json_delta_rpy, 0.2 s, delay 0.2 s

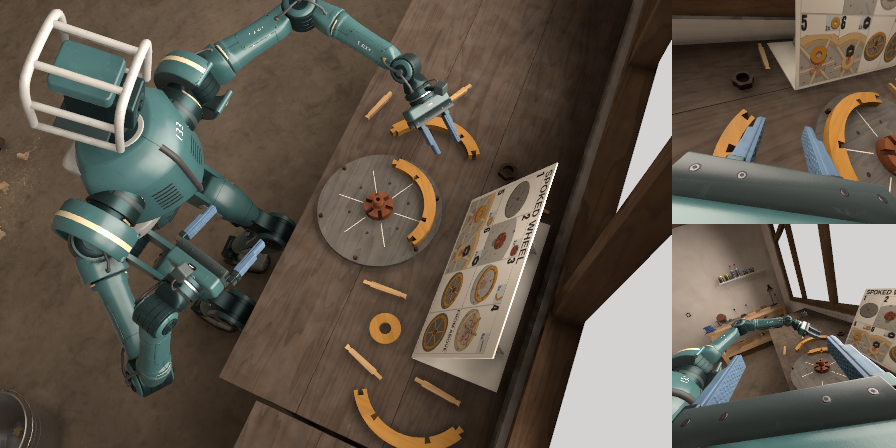R 390 -126 1144, 22 97 -7, 97 -22 -9, 110. L 648 357 873, 67 -43 -61, -54 -84 0, 50. Base. Camera 856 -411 2081, -28 35 -90, 91 41 -12

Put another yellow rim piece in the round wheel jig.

{"left": {"position": {"x": 0.4, "y": 27.4, "z": -5.8}, "rotation": {"roll": -0.2, "pitch": 0.1, "yaw": 3.8}}}
